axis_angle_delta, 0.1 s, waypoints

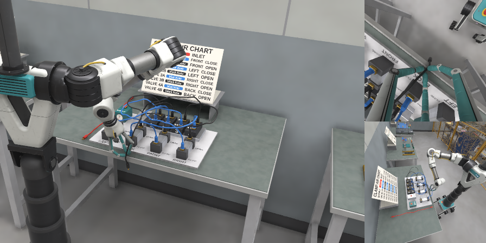R 386 -205 859, 31 -20 -93, 10 98 -18, 12, tips 0 -11 200, 12 7 199, -11 6 200. Base. Camera -938 -674 1803, 86 14 -48, 19 -98 5

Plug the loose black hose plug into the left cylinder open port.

position: 0.0 0.1 0.0; rotation: 0.11 0.58 -0.81 0.3; gripper: 0.5; thumb: 0.0 0.4 0.0; index: -0.3 -0.2 0.0; middle: 0.4 -0.2 0.0
base: 0.0 0.0 0.0
